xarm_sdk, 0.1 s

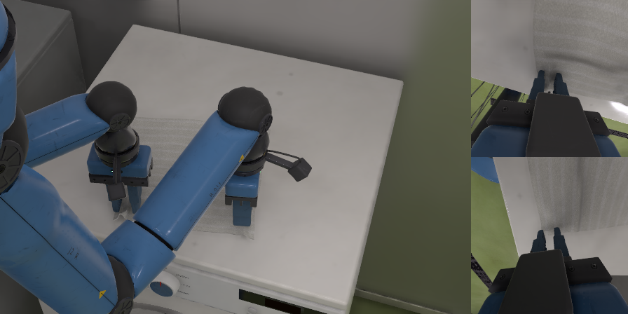R 459 -351 891, 0 0 -100, 97 22 0, 20. L 438 -150 864, 0 0 -100, 22 -98 0, 22. Camera -246 -562 1820, 65 21 -73, 31 -95 1
right.set_servo_cartesian([459.1, -350.7, 890.9, -179.9, 0.0, 102.9])
right.set_gripper_position(177)
left.set_servo_cartesian([437.5, -150.5, 863.6, -179.9, 0.1, 12.8])
left.set_gripper_position(198)

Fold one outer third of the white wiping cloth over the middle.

right.set_servo_cartesian([459.3, -350.9, 890.6, -179.9, 0.0, 102.9])
left.set_servo_cartesian([437.1, -150.3, 861.5, -179.9, 0.2, 12.8])
left.set_gripper_position(233)
